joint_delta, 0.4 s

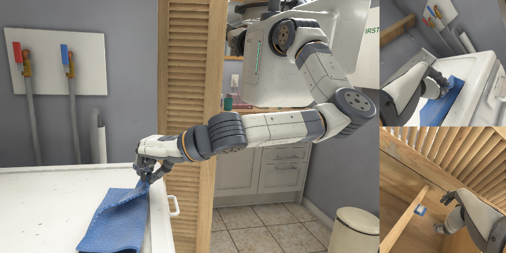R joints -19 121 -48 114 72 69 -75, 399 -345 1170, 99 -3 -12, 3 100 -1, 59, tips 15 10 124, 24 84 126, 6 83 125, -10 40 66, -22 39 59. L joints -1 51 1 86 105 -47 -65, 463 312 1010, 33 -26 -91, -72 56 -42, 0, tips 15 -38 125, 24 -49 125, 7 -50 126, -10 -42 59, -22 -40 54. Torso joints 738. Camera 471 789 1256, -19 -95 -26, -98 19 4

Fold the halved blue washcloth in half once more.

R500499501499500500501501t500499500i500500500m500500500r500500500l500500500 L751510284442333396665500t501488497i498507498m499505497r499499498l500499498
